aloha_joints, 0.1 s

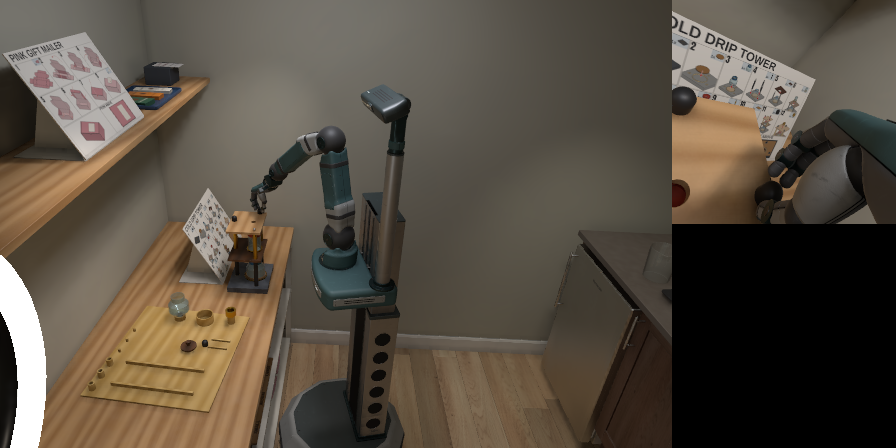R joints 59 4 127 11 -2, 318 -396 316, 0 -3 -100, 54 -84 3, 23, tips 15 28 124, 24 65 125, 7 66 126. Torso joints 706. Base. Camera 416 1514 1252, -20 -86 -47, -98 20 4
[1.023, 0.069, 2.216, 0.183, -0.031, 0.24, 0.015, 0.028, 0.124, 0.024, 0.065, 0.125, 0.007, 0.066, 0.126, 0.706, 0.000, 0.000, 0.000]

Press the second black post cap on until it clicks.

[1.024, 0.045, 2.204, 0.220, -0.031, 0.12, 0.015, 0.034, 0.124, 0.024, 0.060, 0.125, 0.007, 0.060, 0.125, 0.706, 0.000, 0.000, 0.000]
